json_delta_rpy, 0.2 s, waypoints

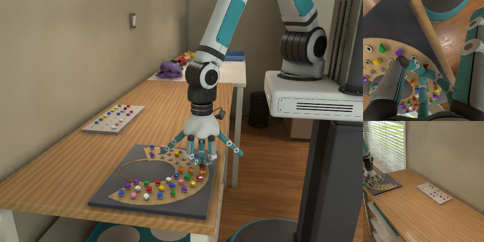R 353 308 38, -1 0 -100, -11 99 0, 2, tips 0 -9 133, 113 -37 129, 7 6 135, -7 6 134, -113 -37 129. Base. Camera 257 1076 444, 18 -92 -34, -98 -19 -1

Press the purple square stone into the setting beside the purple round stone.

{"arm": {"position": {"x": 14.4, "y": -16.4, "z": 10.1}, "rotation": {"roll": -0.1, "pitch": 0.0, "yaw": -5.7}, "grip": 0.12, "thumb": {"thumb_x": 0.0, "thumb_y": -9.2, "thumb_z": 0.1}, "index": {"index_x": 0.4, "index_y": 0.0, "index_z": -0.2}, "middle": {"middle_x": 4.0, "middle_y": 8.7, "middle_z": -1.4}, "ring": {"ring_x": -4.1, "ring_y": 8.8, "ring_z": -1.3}, "little": {"little_x": -0.4, "little_y": 0.0, "little_z": -0.3}}, "base": {"forward": -0.1, "left": 0.0, "turn_left": 0.0}}
